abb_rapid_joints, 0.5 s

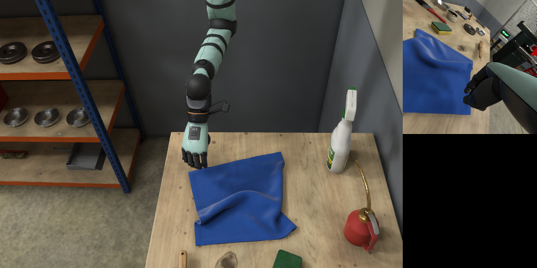R joints 11 -14 112 -8 -61 2, 384 -35 80, 0 0 -100, 100 -7 0, 4, tips 15 37 125, 21 56 126, 5 56 126, -12 57 122, -30 58 110. Torso joints 507. Base. Camera 1078 114 1004, -65 -13 -75, -9 99 -10
MoveAbsJ [10.9,-13.9,112.1,-8.1,-61.0,1.6], vmax, fine, tool0;
g_MoveTo 4.4;
Set_thumb [14.8,37.0,124.6];
Set_index [21.2,56.5,125.9];
Set_middle [5.0,56.2,125.7];
Set_ring [-11.6,56.9,121.8];
Set_little [-30.4,58.3,109.7];
Set_torso [506.8];
Set_base [0.0,0.0,0.0];

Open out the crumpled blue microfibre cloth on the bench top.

MoveAbsJ [8.7,-15.2,104.0,-9.7,-51.6,-0.9], vmax, fine, tool0;
g_MoveTo 4.5;
Set_thumb [14.7,36.9,124.6];
Set_index [21.3,56.4,125.9];
Set_ring [-12.0,56.8,121.8];
Set_little [-30.0,58.3,109.7];
Set_base [0.1,0.1,0.0];
